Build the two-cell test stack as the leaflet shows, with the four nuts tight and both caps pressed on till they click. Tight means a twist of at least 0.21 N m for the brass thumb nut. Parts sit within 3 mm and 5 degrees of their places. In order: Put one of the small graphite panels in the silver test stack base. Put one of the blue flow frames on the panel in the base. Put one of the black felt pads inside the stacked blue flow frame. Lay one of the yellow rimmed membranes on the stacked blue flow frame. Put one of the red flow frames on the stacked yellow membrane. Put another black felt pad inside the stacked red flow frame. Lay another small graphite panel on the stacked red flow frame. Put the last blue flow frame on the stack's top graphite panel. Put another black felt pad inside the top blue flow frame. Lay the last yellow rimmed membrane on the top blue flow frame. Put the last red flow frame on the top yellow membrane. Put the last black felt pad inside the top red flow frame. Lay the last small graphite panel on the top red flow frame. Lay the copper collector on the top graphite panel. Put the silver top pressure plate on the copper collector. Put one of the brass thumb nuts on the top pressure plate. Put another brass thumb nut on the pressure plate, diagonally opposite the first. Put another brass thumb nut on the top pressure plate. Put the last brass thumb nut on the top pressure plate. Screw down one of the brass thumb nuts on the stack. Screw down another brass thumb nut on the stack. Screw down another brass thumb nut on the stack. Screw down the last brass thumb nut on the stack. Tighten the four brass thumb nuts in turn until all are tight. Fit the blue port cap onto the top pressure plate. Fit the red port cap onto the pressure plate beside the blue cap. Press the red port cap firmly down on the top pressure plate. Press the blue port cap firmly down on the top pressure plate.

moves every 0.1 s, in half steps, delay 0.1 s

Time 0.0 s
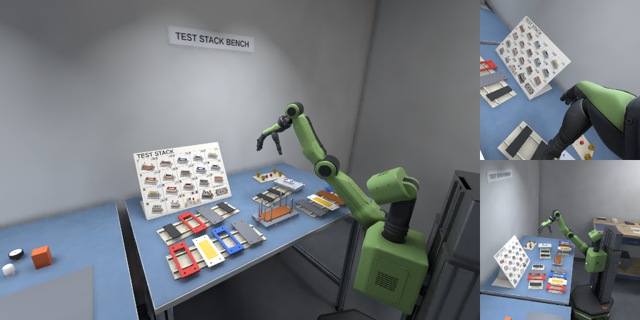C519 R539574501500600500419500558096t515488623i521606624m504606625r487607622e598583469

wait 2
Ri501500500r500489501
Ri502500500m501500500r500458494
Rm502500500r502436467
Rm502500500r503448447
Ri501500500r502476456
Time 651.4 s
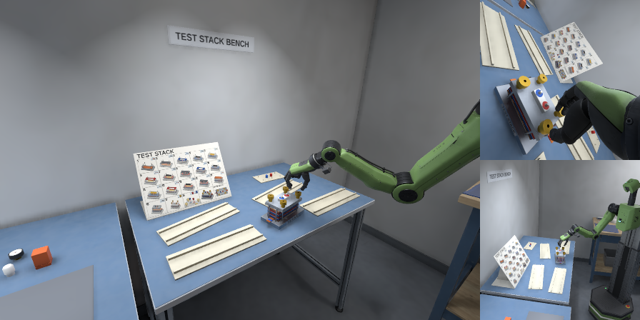C519 R566605463506595531405496530036t515521624i524572625m506572625r490540566e651586422

R507532488512476489500
R503534493505488495500
R501526498
hold
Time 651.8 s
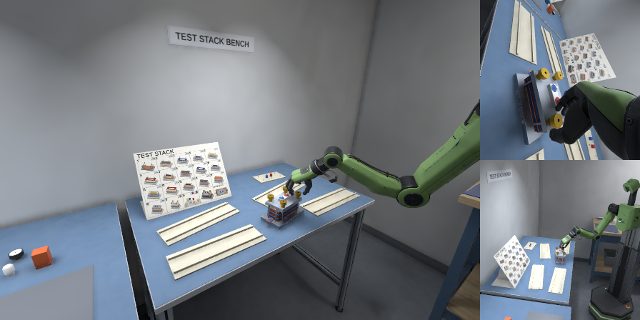C519 R567611462507593537402500519036t515521624i524572625m506572625r490540566e654588419

R500504500
hold
hold
R498500499498502500500t500504500i500496500m500496500
Rt500512500i500489500m500488500
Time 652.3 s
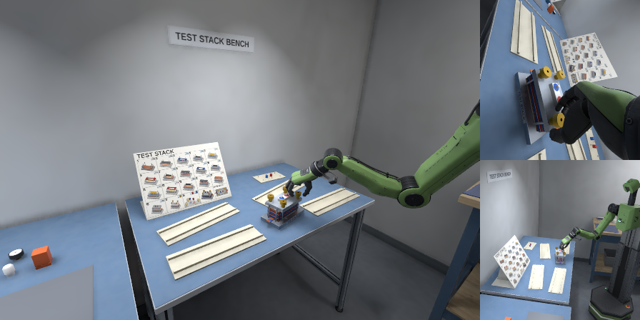C519 R567611462507593537402500519036t515521624i524572625m506572625r490540566e654588419

R498500500i500489500m500488500
Rt500511500i500489500m500489500
R500500500498502500500t500498499i500497500m500501499
Rt501516495i499494498m500492496r500500499
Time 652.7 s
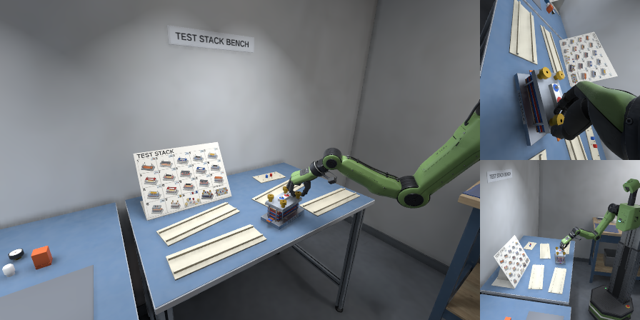C519 R567611462507593536402500520021t515527625i524562626m506564627r490540566e653587419

R500500502494508499500t503531488i497488495m499485492r500500497
R501498504490514502500t503533487i497487495m499483493
R499498504485526506500t503529489i498488495m499485493r500500497
R499496506477534507500t504532486i498486494m499483492r500500497
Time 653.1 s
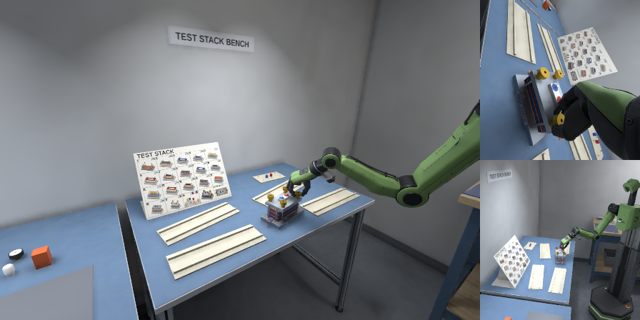C519 R567611461509595530404500528018t514529624i524561625m506564625r490540563e652587420

R500496508476540510500t506535484i497485494m499481491
R502496508476542512500t508539481i496484493m499479490r500500497
R502496508478542513500t510539482r500501497
R502496510481540515500
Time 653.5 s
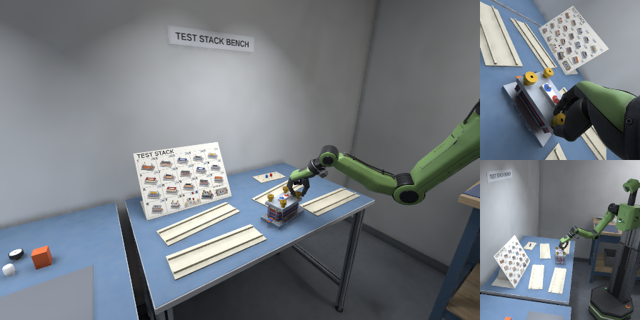C519 R567611462507599510416501554017t509530624i524559625m506564625r490540560e651585422

R505496511481540517500t514539482r500501497
R507496511482542519500t516539481i497486494r500501498
R508496508482542521500
R510498508483542523500t517539481i497485493r500501499
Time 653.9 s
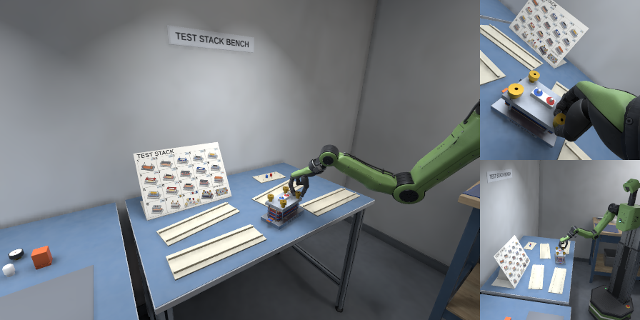C519 R567611462495600495435500576017t507530623i524559625m506564625r490542557e653586423

R510498508484540526500
R510500506484536528500
R507500504487528524500t520538481i496482492r500501499
R505500503492520518500
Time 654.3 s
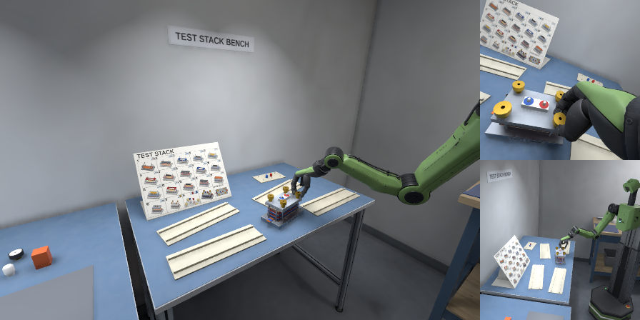C519 R567611462474596488458500591016t506531623i525560625m507564625r490542556e659587423

R505500503495512512500t523537482m498477489
hold
Rt524537481i496481491
Ri495477490m506487494
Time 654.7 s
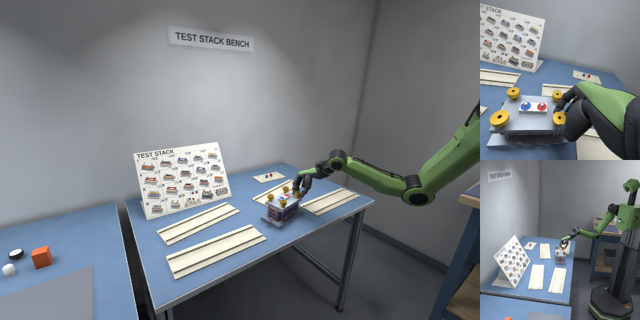C519 R568611462467593487463500593013t507533622i525562625m500559624r490543555e661588423

R499498504t516528489i496482493m505489495
Rt507510498i499493498m501496498
Rt499499500i501499499m497499499
Rt499498500i500501500m497501500
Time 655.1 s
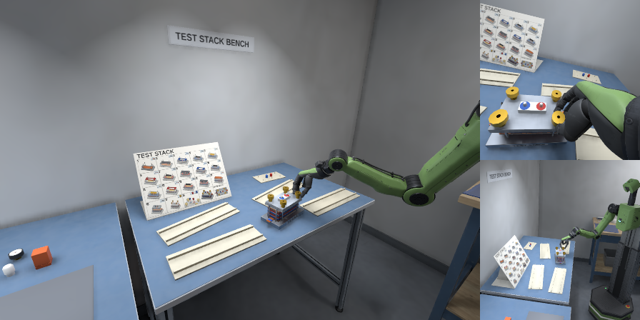C519 R568611462467593487464500593015t507532623i525564626m502560625r490543555e661588423

Rt500497500i500503500m498503500
Rt501497500i500504500m498504500
Rt506491501i499508500m501511500r500498504
Rt510490502i499506500m503508501r500497506
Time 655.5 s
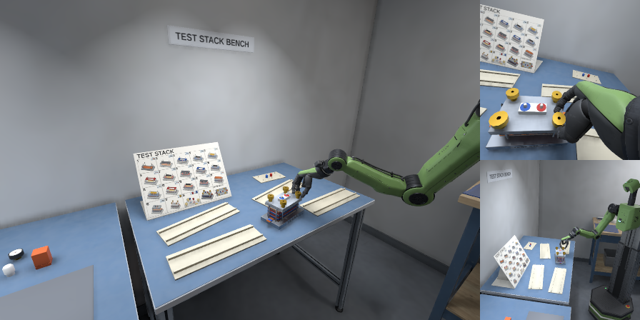C519 R568611463466593487464500593023t505528622i525567626m499564625r490543555e661588423

Rt509492502m505506501r500497507
Rt505498501r500499506
Rt501501500m503501500r500500505
R500498500t500502500m503501500
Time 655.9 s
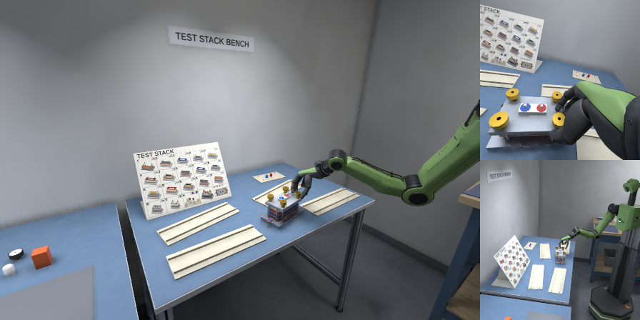C519 R568611463466593487464500593037t515520624i524572626m503571626r490540563e661588423

R500494500
R500482500501500498500t500501500
R498472499503496495500
R487468489512480491500
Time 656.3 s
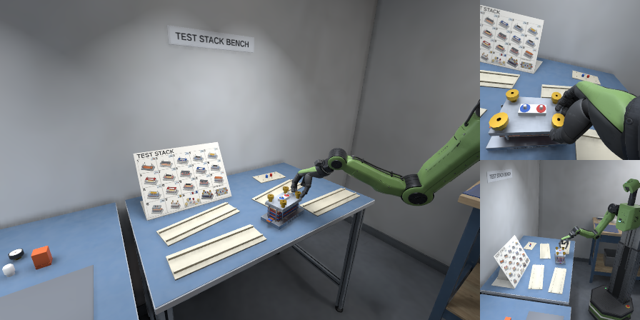C519 R568609463468594487464500593036t515521624i524572626m506572626r490540566e659587424

R474472477521460485500
R468482469524450482500
R465492467526446481500
R465498467528446481500
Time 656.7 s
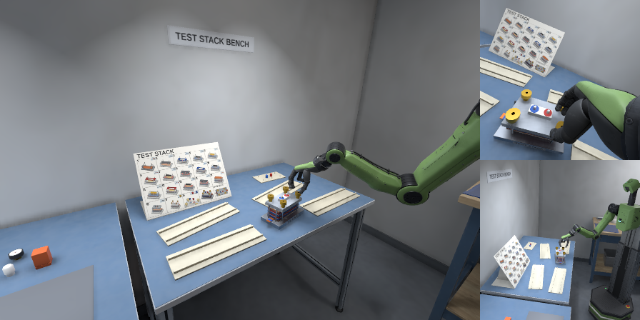C519 R563604458481598494438492578036t515521624i524572626m506572626r490540566e652587421

R465498467531444482500
R467498465531444482500
R467500465529446483500
R469502464529446483500
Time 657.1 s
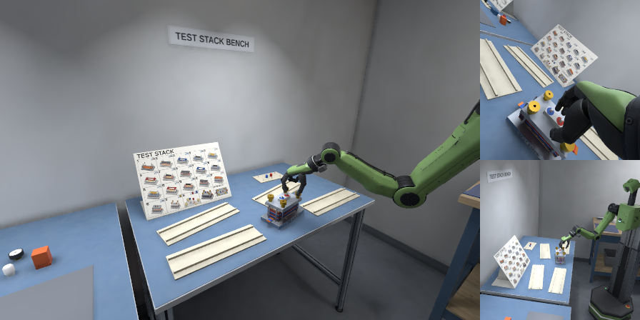C519 R556603452494599512411489544036t515521624i524572626m506572626r490540566e645586415

R469502466531446484500
R469502466531446484500
R471508466529448485500
R479520472522462491500
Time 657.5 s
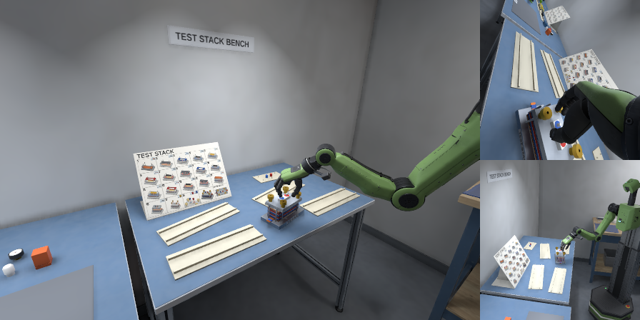C519 R550604446497594533400495503036t515521624i524572626m506572626r490540566e639585409

R488532482513476495500
R494534491505488497500
R498524499
R500514500500500500500
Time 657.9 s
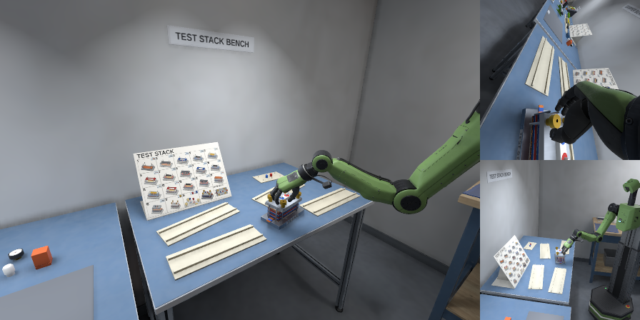C519 R547610443495591540401500487036t515521624i524572626m506572626r490540566e639585406

hold
hold
hold
R502500500t500508500i500490500m500491500
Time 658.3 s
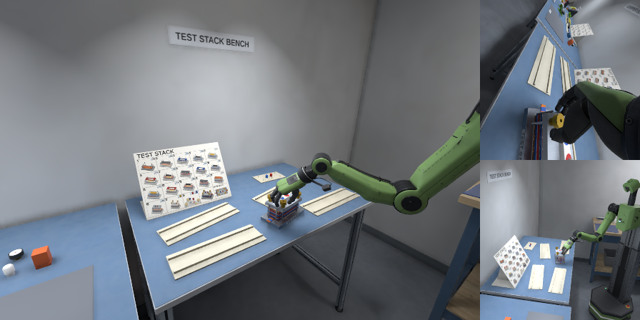C519 R547611443495591540401500487036t515521624i524572626m506572626r490540566e639585406

Rt500512500i500486500m500487500
R500500500498502500500t500512500i500486500m500487500
R500500500t500500499m500497499
Rt501515495i498492497m500493496r500500499
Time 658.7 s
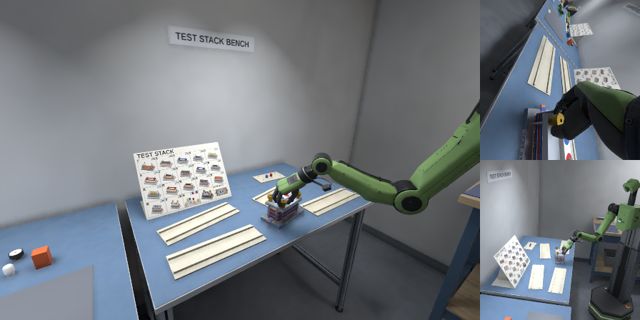C519 R547611443495592540401500488021t515526625i525562627m506563627r490540566e639585406

R500502502498502499500t503530488i497486493m499486492r500500497
R500500502494506499500t505541481i496480490m499481490
R500498502490512500500t503533487i497484493m499485493r500500497
R499496504482524500500t502528490i496486495m500487494r500500497
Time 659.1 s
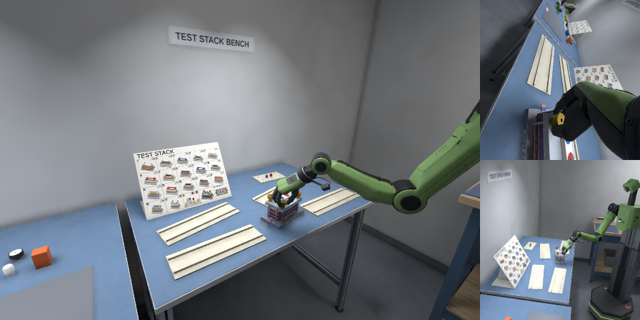C519 R547611443497593536400500493018t515529624i526561625m506563625r490540563e639585407

R497496505473534500500
R497496507472538503500t504531487i496484494m500484493r500500497
R500496508472538504500t506535485i497482493m499482492r500501497
R500496508473540506500t507538482i497481492m498481491
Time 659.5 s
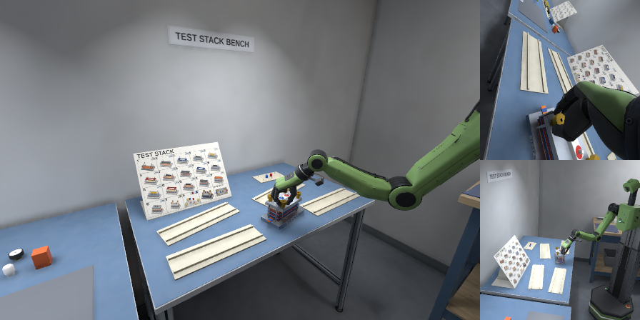C519 R547611443503599517402500519018t514529624i524561626m507563625r490541559e636583410

R502498508473540506500m498481491r500501498
R502498508476540510500r500501498
R504498507476540512500
R504498507477542514500
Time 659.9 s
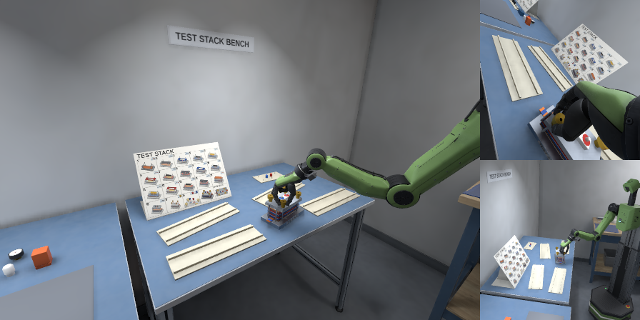C519 R547611443498600498412499547017t515530624i524560625m506563624r490542557e637583411

R506498507477540514500r500501499
R508500506477540518500
R508500506478538520500
R507500504481532517500
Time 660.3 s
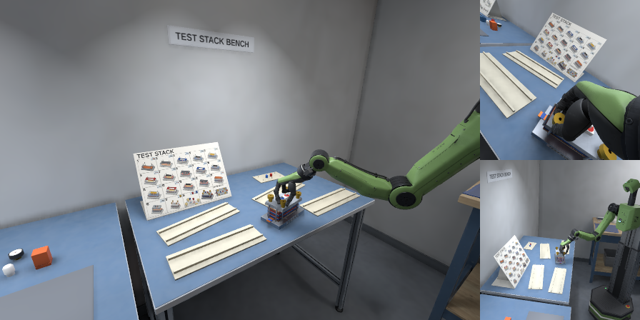C519 R547611444483597483429499570017t515529624i524560625m506563624r490543556e641585412

R507500504487522513500
R505500503494512508500
hold
R504500501498502500500
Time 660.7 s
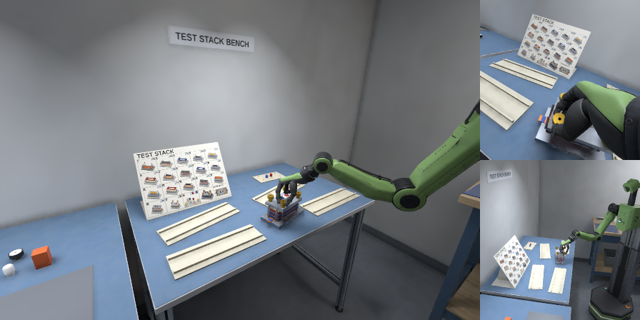C519 R547611444475595480436500577017t515529624i524560625m506563624r490543556e643586412

hold
Rt503529489i497486495m500486495
Rt501511497i499495498m500495498
Rt500499500i500501500m500501500
Rt500498500i500502500m499502500
R502500501t500497500i500503500m500503500
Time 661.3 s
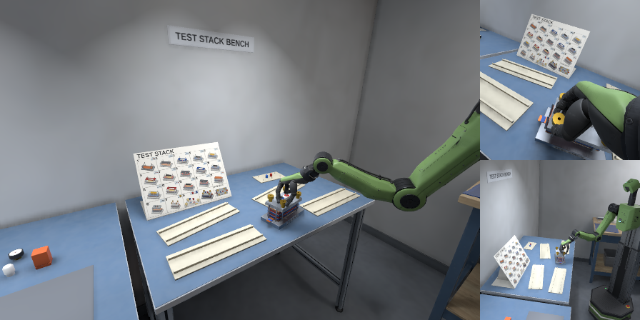C519 R548611444475595480436500577022t515527624i525562626m506565625r490543556e643586412

Rt500497500i500503500m500503500
Rt500493499i500510499m500508500r500498504
R500500498t500495500i499510499m500505501r500499505
Rt500497500i499506499r500499505
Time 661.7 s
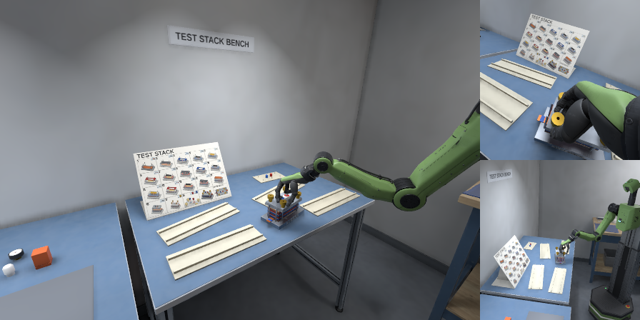C519 R548611444475595480437500577035t515521624i524571625m506571625r490541559e643586412

Ri499501500r500499506
Rt500501500r500499505
R500496498r500499504
R500492500m501501500
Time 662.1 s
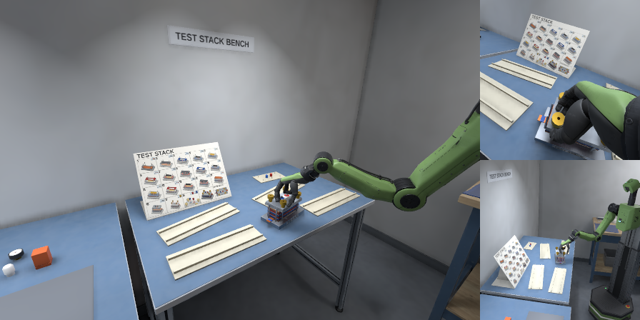C519 R548611444475595479436500577036t515521624i523572625m506571625r490540565e643586412

R500480502r500500501
R499468502503496497500
R489468507517478492500
R478476513532458486500
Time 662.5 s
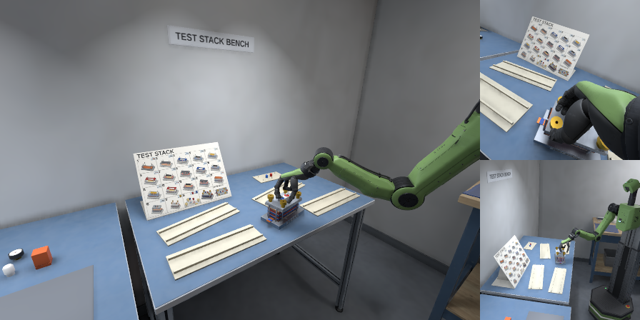C519 R547605445479596483431498573036t515521624i523572625m507572625r490540566e640584413

R473486517541448484500
R471494517543446484500
R473500517543446482500
R475500516543446482500
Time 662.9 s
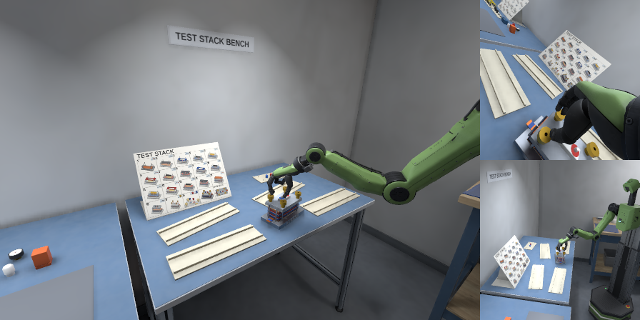C519 R542604450494599509408491538036t515521624i523572625m507572625r490540566e633580414

R475502516543446482500
R477506516541448482500
R482520512534458486500
R488532509524470490500
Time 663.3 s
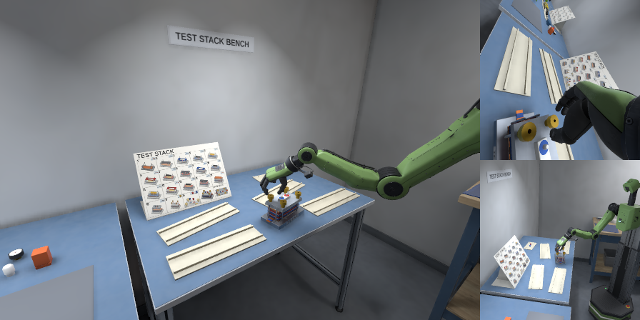C519 R537606454498593536400497500036t515521624i523572625m507572625r490540566e629576415

R495534503
R498524500504496499500
R500514500
hold
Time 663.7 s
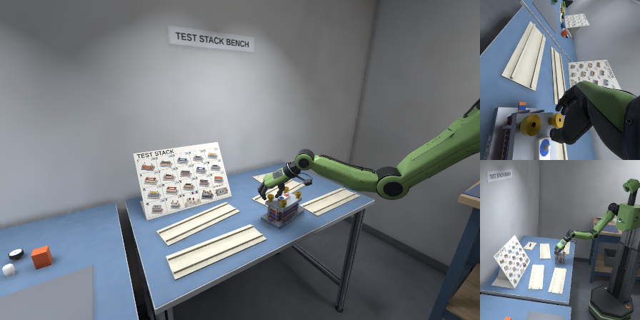C519 R536611455497591541400500493036t515522624i523572625m507572625r490540566e629576414

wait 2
Rt500507500i500492500m500491500
R500502500498502500500t500511500i500489500m500488500
Ri500489500m500487500
R500498500498502500500t500504501i500495500m500494500
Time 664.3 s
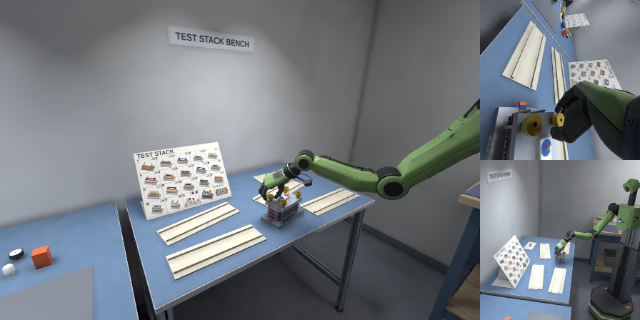C519 R536611455497591541400500494022t515528624i524564625m507564626r490540566e629576414

Rt500507498i499497499m499496498
R500500500498502499500t502522492i498491496m499489494r500500498
R500500502494506499500t504536483i497484493m498482490r500500497
R499498502490512500500t505538482i498482493m499480490
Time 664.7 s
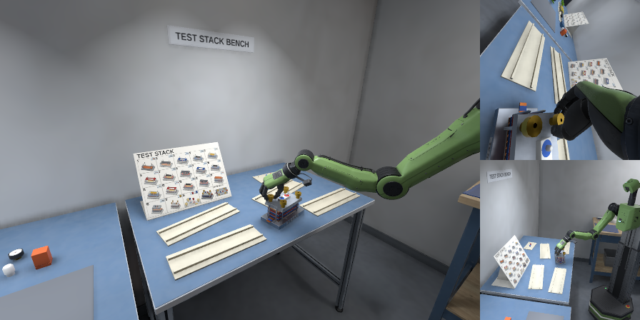C519 R536611455498592539400500496019t515529624i523563625m506563626r490540565e628576415

R499496504482524500500t505538482i498481493m499479490r500500497
R497496507474534502500m499479489r500500497
R499496506472538504500
R500496508473540506500i496484494r500500497
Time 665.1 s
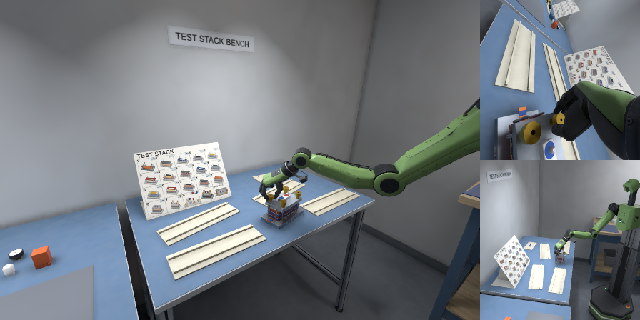C519 R536612455504597524401500515016t513530624i525560625m504562625r490541561e626573417

R500496508473540508500i495483493m503482492
R500496508476540510500
R502496510476540512500t511537482r500501498
R502496510476540512500
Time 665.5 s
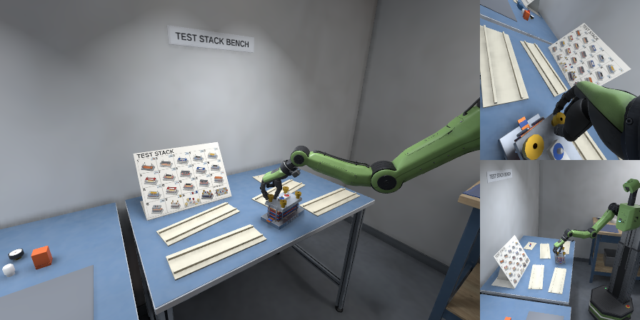C519 R536611455501600504410500543015t509530623i525560625m503561625r490541559e626573418

R504498507477540514500
R506498507477540518500t513538482i496482492m502482491r500501499
R506500507478540520500
R506500507478538522500
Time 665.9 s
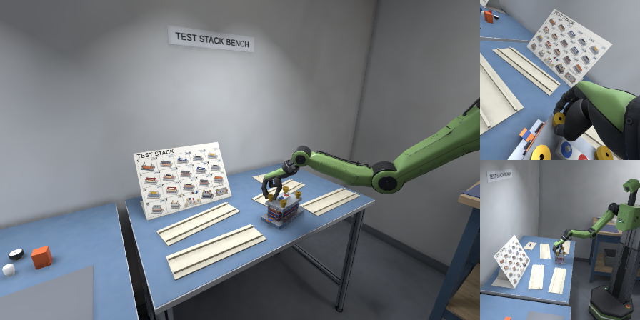C519 R536611456489599488426500567016t510530624i525561625m506562624r490542557e629575419

R504500501482530519500t513538481i495480491m498483492r500501499
R502500500489522513500
R502500500494512508500
Rt516538481m497482492
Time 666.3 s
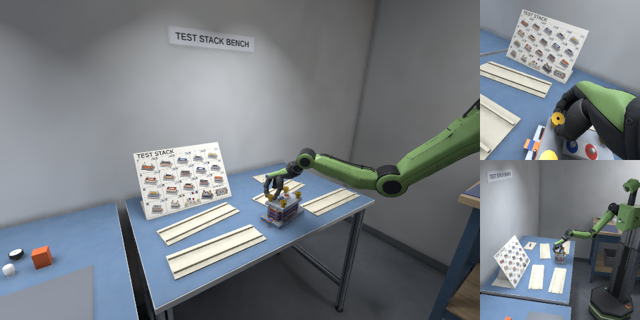C519 R537611456474595481441500581016t508531623i524561625m508562624r490543556e632577419

R500500500
Rt518538481
Rt514529489i497484494m500486494
Rt505511497i499494498m501495498
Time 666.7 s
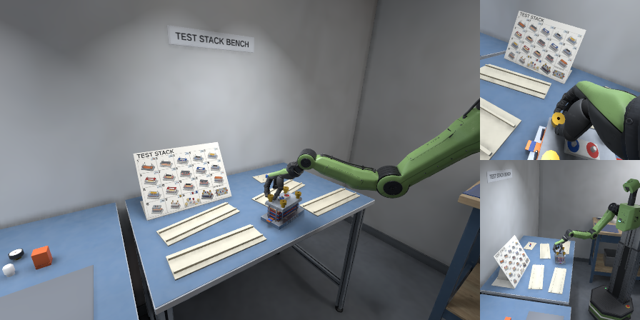C519 R537611456474595481441500581016t509531623i523562625m504561624r490543556e632577419

Rt500499500i500501500m501501500
Rt500498500i500502500m501502500
Rt501497500i500503500m500503500
Rt501497500i500504500m500504500
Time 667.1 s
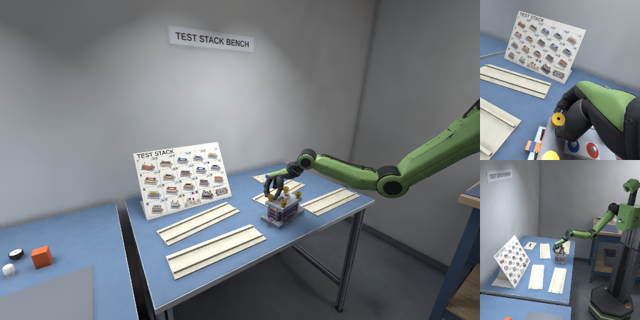C519 R537611456474595481441500581021t508528623i524564626m505563625r490543556e632577419

Rt504491500i500508500m500510500r500498504
Rt505494501m501507501r500499505
Rt505496501i500504500r500499506
Rr500499506
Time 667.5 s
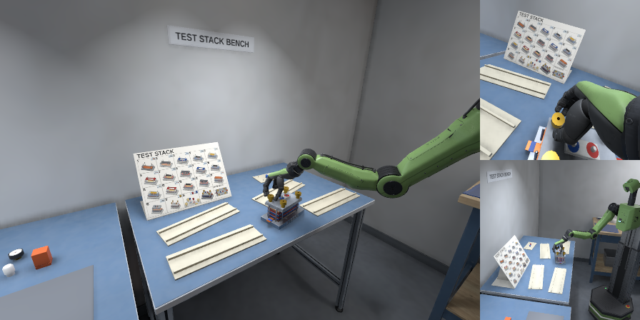C519 R537611456473594481442500581036t512521624i524572626m506572625r490542560e632577419

Rt502501500r500499505
R500498500
R500494500
R500482500
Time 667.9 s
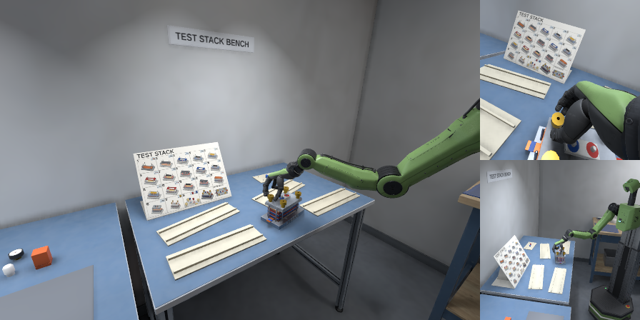C519 R537611456474594481442500581036t514521624i524572626m506572626r490541565e632577419

R502472501504498499500
R513470511516484490500
R526474525528470481500r500499501
R534482531536462477500
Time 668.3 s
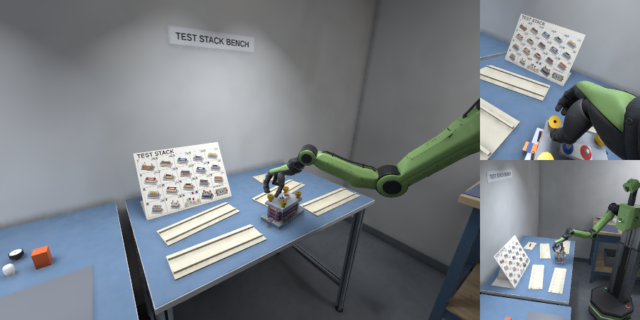C519 R539606458479597486435497576035t514522624i524572626m506572626r490541565e633577421

R538492532540458476500
R540500532539456474500
R541502534539456472500
R540504532539458472500
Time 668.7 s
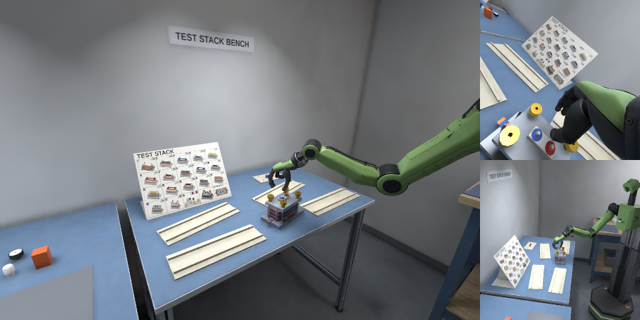C519 R548604466498599512414492550035t514522624i524572626m506572626r490540566e637578424

R538508530535460475500
R528520524526470481500
R518532514515480486500
R508532506506490492500
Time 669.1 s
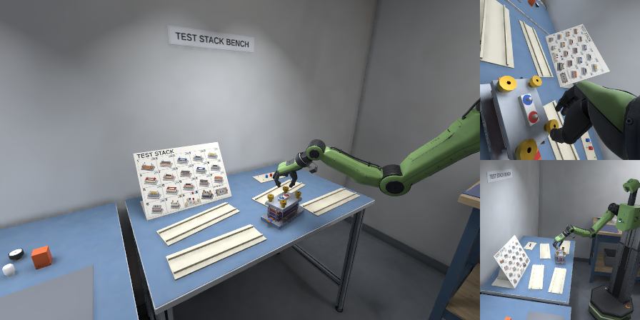C519 R555607473508593535403499525035t514522624i524572626m506572626r490540566e641580425

R503526503
hold
R500504500
hold
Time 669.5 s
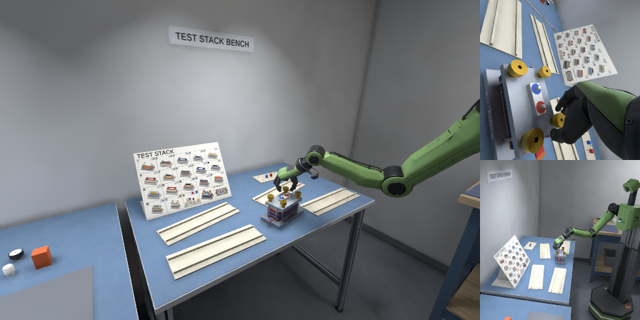C519 R556612474509593537403500522035t514522624i524572626m506572626r490540566e642580425

hold
R500498498500500502500t501504500i500495500m500495500
R500496498t501511500i500487500m500487500
Rt500511500m500487500
R500498500498502500500t500511500i500494499m500494499
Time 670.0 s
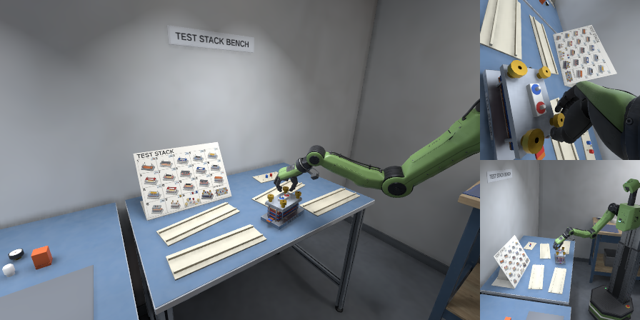C519 R556611474508593537403500522023t515527624i524564626m506565626r490540566e642580425

Rt500507498i499496498m500496497
R500500502498502500500t502522492i498489496m499489494r500500498
R499500502496506501500t504535484i497482493m499481491r500500497
R499498502490514502500t504538482i497479492m499479490
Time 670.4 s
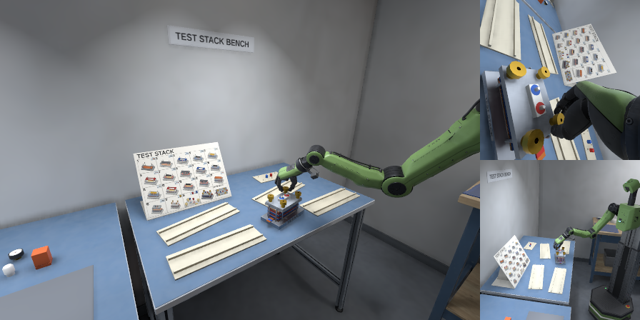C519 R556611474509593535403500524019t516529624i524562625m506563625r490540565e641580425

R499496504483526506500t504538482m499479490r500500497
R499496506478534509500t504538482i496480492r500500497
R499496506476538512500
R501496506477540514500t506539481i495482493r500500497
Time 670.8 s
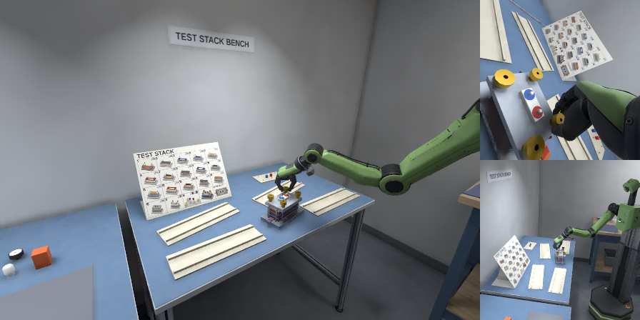C519 R556611474509597520410500544017t514529624i525560625m509563625r490540562e640578427

R501498506479540515500
R503498505479540515500t507539481r500501497
R503498505479540517500
R503498505482540519500
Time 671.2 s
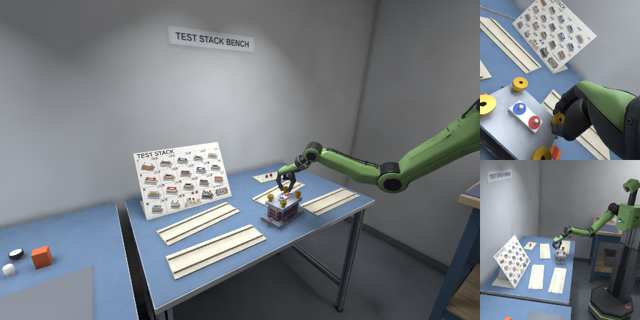C519 R556611474501600502427500569017t515529624i525560626m509563625r490540558e640577428

R505498503482538521500r500501498
R505498503483538525500
R507500503484538526500
R506500501486534528500t507540481r500502499
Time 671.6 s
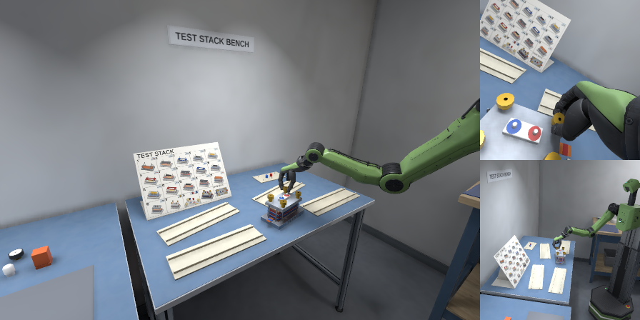C519 R556611475484598491450499587017t515529624i525559626m509562625r490542556e644580429

R506500501489526525500
R504500501492520518500
R502498500496510509500
R501498498499502504500
